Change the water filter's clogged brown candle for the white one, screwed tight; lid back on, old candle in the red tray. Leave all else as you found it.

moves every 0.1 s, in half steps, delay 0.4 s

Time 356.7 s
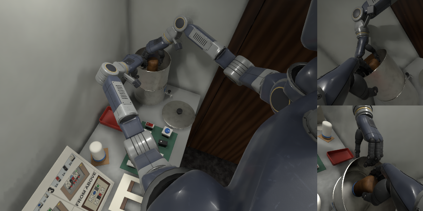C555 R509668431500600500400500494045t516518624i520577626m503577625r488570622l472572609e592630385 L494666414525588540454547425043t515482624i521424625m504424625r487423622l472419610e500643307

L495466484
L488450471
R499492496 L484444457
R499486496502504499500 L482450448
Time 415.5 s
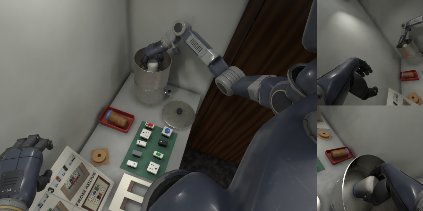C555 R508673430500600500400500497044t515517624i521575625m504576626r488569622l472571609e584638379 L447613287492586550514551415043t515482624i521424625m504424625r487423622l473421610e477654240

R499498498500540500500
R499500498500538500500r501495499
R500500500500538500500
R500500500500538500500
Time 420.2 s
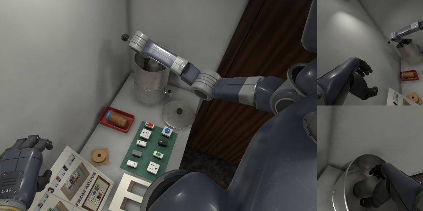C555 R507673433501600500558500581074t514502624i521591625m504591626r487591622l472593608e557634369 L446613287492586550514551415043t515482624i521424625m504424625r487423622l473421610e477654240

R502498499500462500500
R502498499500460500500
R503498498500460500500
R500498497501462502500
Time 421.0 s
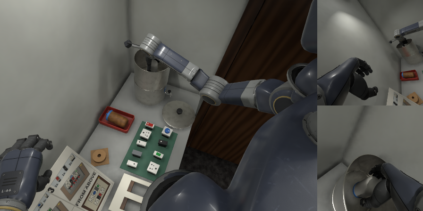C555 R507673432501600500520500598074t515502624i521591625m504591626r487591622l472593608e568642368 L446613287492586550514551415043t515482624i521424625m504424625r487423622l473421610e476654240

R503500498500462500500
R503500498501462502500e528504503
R503500498501462502500
R503498498500462500500
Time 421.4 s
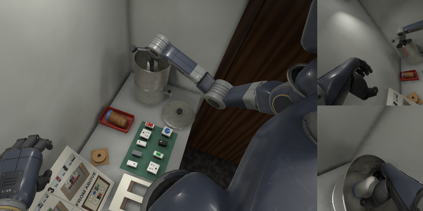C555 R507673432500600500490501600074t515502624i521591625m504591626r487591622l472593608e575646368 L446613287492586550514551415043t515482624i521424625m504424625r487423622l473421610e476654240

R503498498498460501500
R503498498498460501500
R505498496500462500500
R505500496500462500500
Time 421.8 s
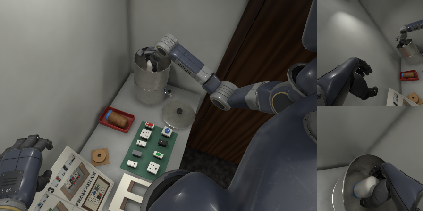C555 R507673432500600500462500593074t515502624i521591625m504591626r487591622l472593608e580648368 L446613287492586550514551415043t515482624i521424625m504424625r487423622l473421610e477653240

R505498496500462500500
R503498498498462501500
R504498499498462501500
R504498499501462502500
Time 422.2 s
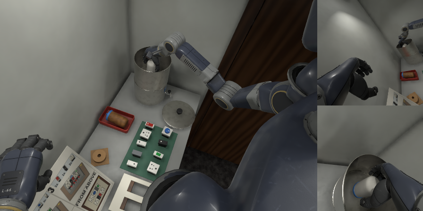C555 R507673431501600500436501577074t515502624i521591625m504591626r487591622l472593608e584648368 L446613287492586550514551415043t515482624i521424625m504424625r487423622l473421610e477654240

R503500498500462500500
R503498498500462500500
R503498498500460500500
R503498498500460500500
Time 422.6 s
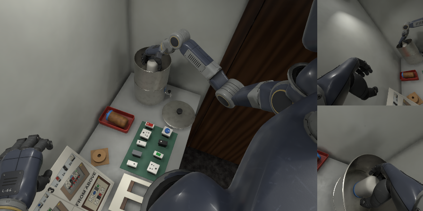C555 R508673431501600499417501556074t515502624i521591625m504591626r487591622l472593608e586647371 L446613287492586550514551415043t515482624i521424625m504424625r487423622l473421610e477654240

R502498499498462501500
R503498498498464501500
R504498499500470500500
R504498499500478500500
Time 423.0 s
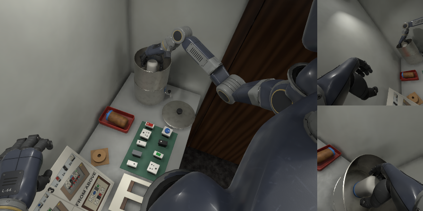C555 R508673430501600500405501533074t515502624i521591625m504591626r487591622l472593608e586643374 L446613287492586550514551415043t515482624i521424625m504424625r487423622l473421610e477654240

R503498498500488500500
hold
hold
hold
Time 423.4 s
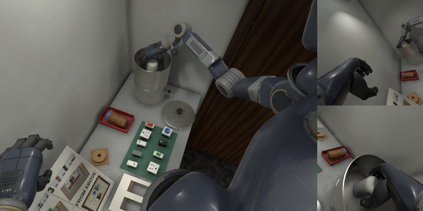C555 R508673430501600500400501502074t515502624i521591625m504591626r487591622l472593608e585639378 L446613287492586550514551415043t515482624i521424625m504424625r487423622l473421610e477654240

Rt500506500i500495500m500495499r500496499l501495501
hold
Rt500505500i500495500m500495500r500495500l500494501
Rt500505500i500495500m500495500r500495500l500495500
Rt500505500i500495500m500495500r500495500l500495500
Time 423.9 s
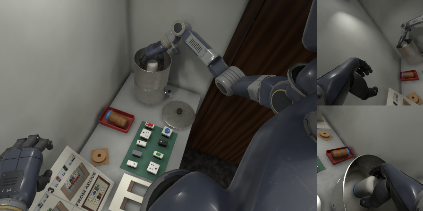C555 R508673430501600499400501497074t515502624i521591625m504591626r487591622l472592608e584638379 L447613287492586550514551415043t515482624i521424625m504424625r487423622l473421610e477654240

Ri500495500m500495500r500495500l500496500
Rt500504500i500495500m500495500r500495500l500496500
Rt500504500i500495500m500495500r500495500l500496500
Rt500504500i500495500m500495500r500495500l500496500
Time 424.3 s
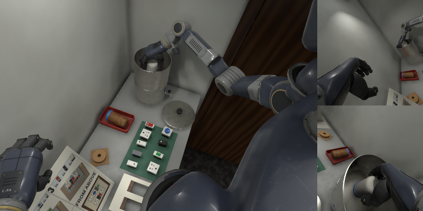C555 R508673430501600499400501497059t515510624i521583625m504584625r487584621l473584609e584638379 L446613287492586550514551415043t515482624i521424625m504424625r487423622l473421610e477654240

Rt500504500i500495500m501500500r500495500l500496500
Rt501500500i500499500m501500500r500495500l500496500
Rt501515498i500493499m500496499r500496500
Rt502529493i499485497m500491498
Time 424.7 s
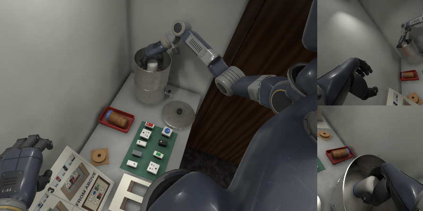C555 R508673430501600499400501497049t515514624i521577626m504578625r487578621l473578609e584638379 L446613287492586550514551415043t515482624i521424625m504424625r487423622l473421610e477654240

Rt503539488i499479495m500488497
Rm500488497
Rt503538487i499477494m500485496r500497500l500497500
Rr501495499
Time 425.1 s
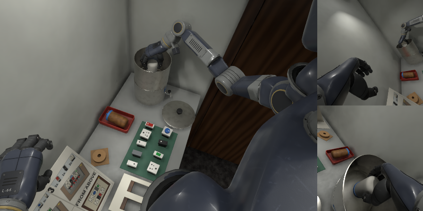C555 R508673430501600499400501497046t515516624i521575626m504578625r487572621l473574609e584638379 L446613287492586550514551415043t515482624i521424625m504424625r487423622l473421610e477654240

Rr501494499
Rt503538487i499477494
R500498500501504502500
R500498500501512502500t502532491i499481495m501487497r500496499
R502498499500522500500t501528493i499483496m501489498r500497499
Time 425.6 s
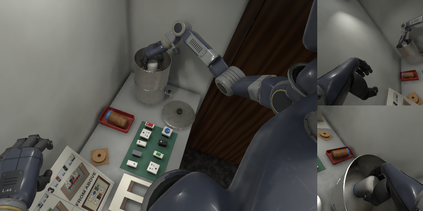C555 R509673430501600499400501497043t515518624i521575626m503578625r487571622l473571609e584638379 L447613287492586550514551415043t515482624i521424625m504424625r487423622l473421610e477654240

R502498499500532500500
R500500500500538500500
R500500500500540500500e510518487
R502500499500538500500
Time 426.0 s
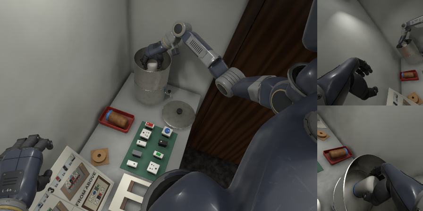C555 R508673430500600500400500503044t516518624i521575625m503577625r487570622l473571609e585639378 L447613287492586550514551415043t515482624i521424625m504424625r487423622l473421610e477654240

R502500499500538500500
R502500499500540500500
R502500499500540500500
R502500499500538500500
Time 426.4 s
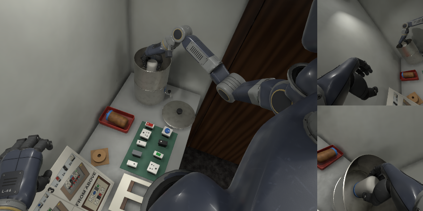C555 R508673430500600499405501531044t516517624i521575625m504577626r487570621l473571609e587643375 L446613287492586550514551415043t515482624i521424625m504424625r487423622l473421610e477654240

R502500499502538499500t501532491i499481496m501488497
R500502500502538499500t501536489i499479495m501486496r501496499
R500502500500538500500t502539487i499477494m501485496
R503500500500540500500
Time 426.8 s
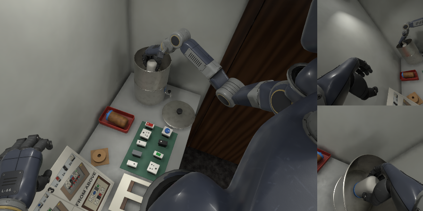C555 R507673431500600499418501557044t515517624i521575625m504577626r487570621l473571609e587646371 L446613287492586550514551415043t515482624i521424625m504424625r487423622l473421610e476654240

R503502500500540500500
R500502500500538500500
R502502499500538500500
R503502500500540500500
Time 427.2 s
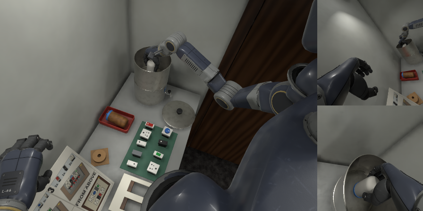C555 R507673431500600500438500579043t515518624i522574626m504577626r488570621l473571609e584648369 L446613287492586550514551415043t515482624i521424625m504424625r487423622l473421610e477654240

R500502500500540500500
R502502499500538500500
R502502499500538500500
R502502499499538498500
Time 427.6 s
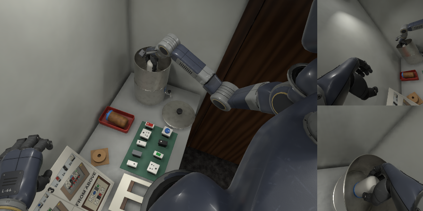C555 R507673431500600500464500593043t515518624i522574626m504577626r488570621l473571609e581648367 L446613287492586550514551415043t515482624i521424625m504424625r487423622l473421610e477654240

R503504500499538498500
R503504500500540500500e473480508
R503504500500540500500
R503504500500538500500
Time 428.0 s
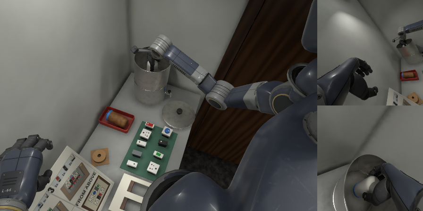C555 R507673432500600500493500600043t514518624i522574626m504577626r488570621l473571609e575647367 L446613287492586550514551415043t515482624i521424625m504424625r487423622l473421610e477654240

R503504500499538498500
R503504500499538498500
R503502500500538500500
R503502498500534500500t504539487i498478494
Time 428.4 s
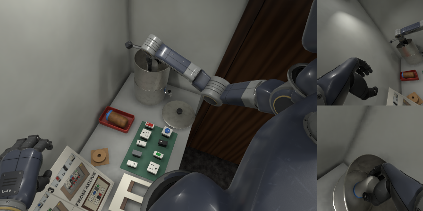C555 R507673432500600500522500597043t514518624i522574626m504577626r488570621l473571609e569643369 L446613287492586550514551415043t515482624i521424625m504424625r487423622l473421610e477654240

R503502498500528500500
R503502498499518498500
hold
hold
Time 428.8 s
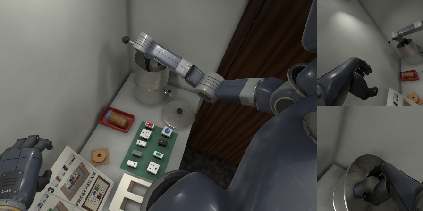C555 R507673433500600500549500587043t514518624i522574626m504577626r488570621l473571609e562637369 L446613287492586550514551415043t515482624i521424625m504424625r487423622l473421610e477654240

Rt502530492i499483496m500489497r500497499
Rt501511498i500494499m500496499r500499500
Rt500499500i500501500m500501500r500501500l500501500
Rt500498500i500502500m500502500r500502500l500503500
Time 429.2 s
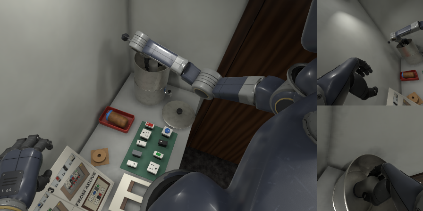C555 R507673433500600500558500581044t515518624i522575626m504577626r488570621l473571609e558634369 L446613287492586550514551415043t515482624i521424625m504424625r487423622l473421610e477654240

Rt500497500i500503500m500503500r500503500l500504500
Rt500496500i500503500m500504500r500504500l500505500
Rt500489500i499511500m500511500r500514500l500515500
Rt500487500i499514500m500512500r500515500l500517499
Rt500491500i499509500m500506500r500514500l500512498
Rr500507500
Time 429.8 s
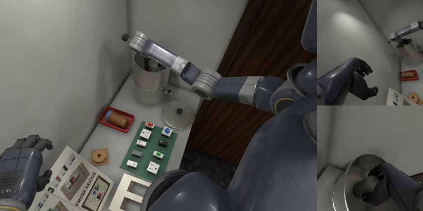C555 R507674432501600500558500581049t516515624i522578626m504580626r487573622l472574609e558634369 L446613287492586550514551415043t515482624i521424625m504424625r487423622l473421610e477654240

hold
Rt500501500
hold
hold
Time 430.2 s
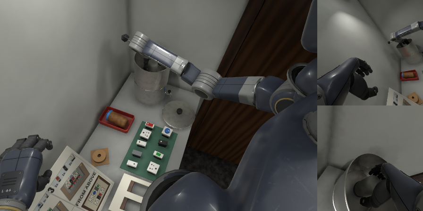C555 R507674432501600500558500581074t515503624i521591626m504592626r487588622l472591608e558634369 L446613287492586550514551415043t515482624i521424625m504424625r487423622l473421610e477654240

R502500499501492502500
R502500499501482502500
R503498498500472500500
R504498499500466500500
R503500498500462500500
R503500498498460501500
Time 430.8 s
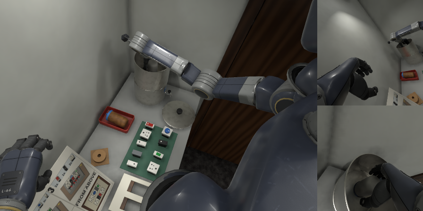C555 R507674432500600500556500583073t515503624i521591626m504591626r487591622l472592608e559635369 L446613287492586550514551415043t515482624i521424625m504424625r487423622l473421610e477654240

R503498498498462501500
R502498499500462500500
R502500499500462500500
R502498499500462500500
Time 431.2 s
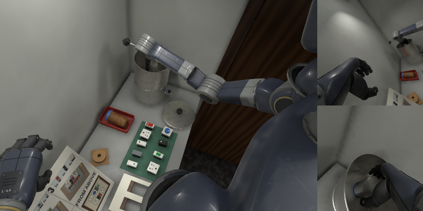C555 R507674432501600500534500594073t515503624i521591626m504591626r487591622l472592608e565640368 L446613287492586550514551415043t515482624i521424625m504424625r487423622l473421610e477654240

R503498498500462500500e531510504
R503498498501462502500
R503498498500462503500
R500498497498460501500
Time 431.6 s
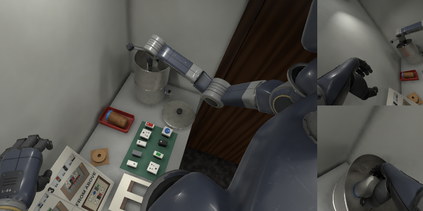C555 R507674432501600500505500600073t515503624i521591626m504591626r487591622l472592608e572645368 L446613287492586550514551415043t515482624i521424625m504424625r487423622l473421610e477654240

R503498498500460500500
R503498498500462500500
R503500498500462500500
R504500499500462500500
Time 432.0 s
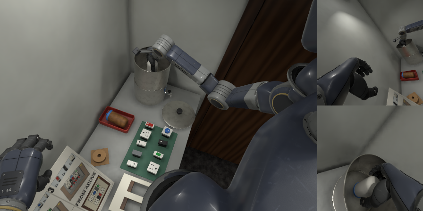C555 R507673432500600500476500597073t515503624i521591626m504591626r487591622l472592608e578647368 L446613287492586550514551415043t515482624i521424625m504424625r487423622l473421610e477654240

R503498498498462501500
R503496498498462501500
R503496498501462502500
R504498499501462502500
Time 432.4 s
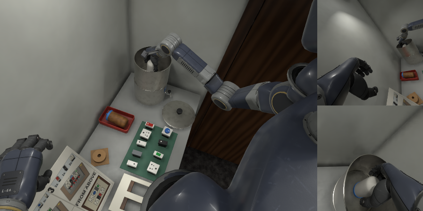C555 R507673431501600500449500586073t515503624i521591626m504591626r487591622l472592608e582648368 L446613287492586550514551415043t515482624i521424625m504424625r487423622l473421610e477654240

R504498499500462500500
R504498499500460500500
R505500496498460501500
R504498499498462501500
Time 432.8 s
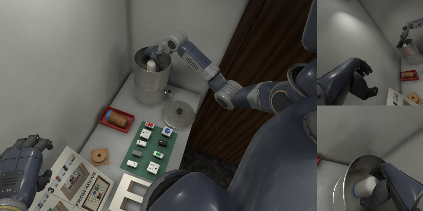C555 R507673431500600500426500567073t515503624i521591626m504591626r487591622l472592608e585648369 L446613287492586550514551415043t515482624i521424625m504424625r487423622l473421610e477654240

R503498498500462500500
R503498498500462500500
R505498496500462500500
R503498498500462500500
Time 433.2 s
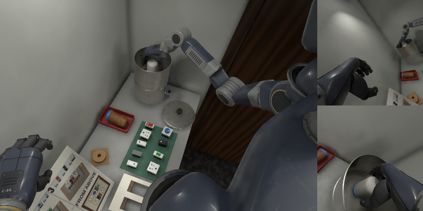C555 R508673431500600500409500542073t515503624i521591626m504591626r487591622l472592608e586645372 L446613287492586550514551415043t515482624i521424625m504424625r487423622l473421610e477654240

R503498498500470500500
R504498499500478500500
hold
R502500499498496501500
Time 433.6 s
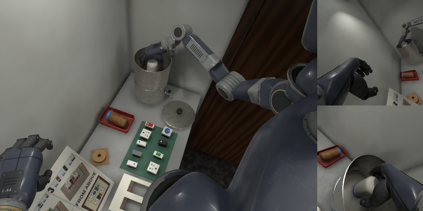C555 R508673430501600500401501515073t515503624i521591626m504591626r487591622l472592608e586641376 L446613287492586550514551415043t515482624i521424625m504424625r487423622l473421610e477654240

hold
R502498499
Rt500505500i500498499m500496499r500496500l500496501
Ri500497499m500495499l500495501
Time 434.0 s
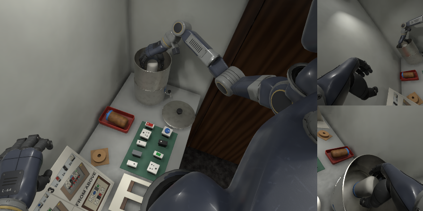C555 R508673430501600500400501497073t515503624i521591626m504591626r487591622l472592608e584638379 L446613287492586550514551415043t515482624i521424625m504424625r487423622l473421610e477654240

Rt500505500i500496500m500495500r500495500l500494501
Rt500505500i500494500m500495500r500495500l500495500
Rt500505500i500494500m500495500r500495500l500495500
Rt499504500i500495500m500495500r500495500l500496500
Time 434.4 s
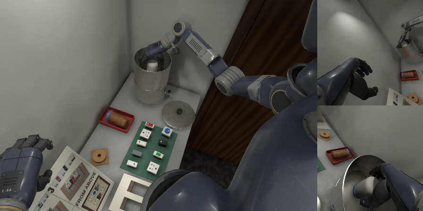C555 R508673430500600499400500497071t515504624i521590626m504590626r487590622l472591609e584638379 L446613287492586550514551415043t515482624i521424625m504424625r487423622l473421610e477654240

Rt499504500i500495500m500495500r500495500l500495500
Rt500504500i500495500m500495500r500495500l500496500
Rt500504500i500495500m500495500r500495500l500496500
Rt500499500i500495500m500495500r500495500l500496500
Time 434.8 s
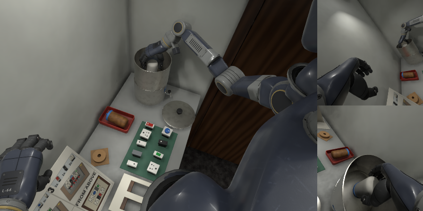C555 R508673430500600499400500497058t516511624i521583625m504583625r487584622l472583609e584638379 L446613287492586550514551415043t515482624i521424625m504424625r487423622l473421610e477654240

Ri500496500m500501500r500495500l500495500
Ri500495500m500501500r500495500l500495500
Rt501515498i500494499m500496499l500498500
Rt502530494i500487497m500491498
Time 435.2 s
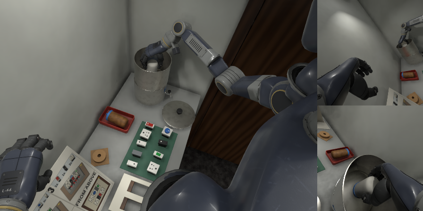C555 R508673430500600499400500497049t515514624i521577625m504578625r487578622l472578609e584638379 L447613287492586550514551415043t515482624i521424625m504424625r487423622l473421610e477654240

Rt504541488i499480495m500488497
Rt503538488i499480495
Rt503539487i499477494m501485496r500498500l500498500
Rr500497500
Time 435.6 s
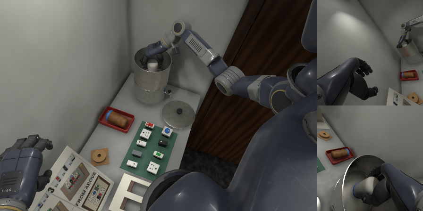C555 R508673430500600499400500497047t515514624i521574625m504577625r487571622l472572609e584638379 L446613287492586550514551415043t515482624i521424625m504424625r487423622l473421610e477654240

hold
R502498499502502499500r501494498
R500498500502508499500
R499500498500518500500t502536489i499479495m501486497e509508495
R500500497500528500500t500530492i499482496m501488497r500497499
